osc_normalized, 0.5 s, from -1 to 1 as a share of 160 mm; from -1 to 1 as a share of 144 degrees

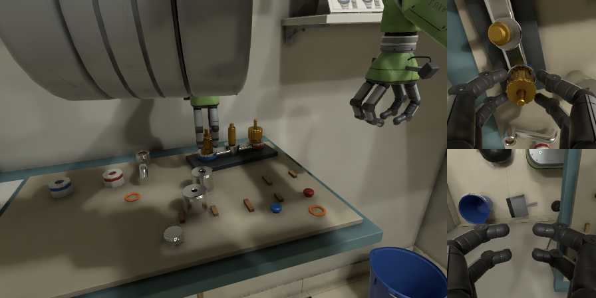R 425 -278 138, 0 0 -100, 0 100 0, 26, tips 19 -21 131, 18 21 131, -18 21 130, -18 -21 130. L 593 81 84, 0 0 -100, -99 12 0, 36, tips 19 26 146, 18 -26 147, -18 -26 147, -18 27 147. Base. Camera -35 187 336, 89 -21 -41, -24 -97 -3

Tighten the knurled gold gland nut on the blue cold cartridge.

[0.000, 0.000, 0.000, 0.000, 0.000, 0.000, 0.58, 0.000, 0.000, 0.000, 0.000, 0.000, 0.000, 0.000, 0.000, 0.000, 0.000, 0.000, 0.000, 0.000, 0.003, 0.005, 0.003, 0.000, 0.419, 0.42, 0.000, 0.000, 0.000, 0.000, 0.000, 0.000, 0.000, 0.000, 0.000, 0.000, 0.000, 0.000, 0.000, 0.000, 0.000]
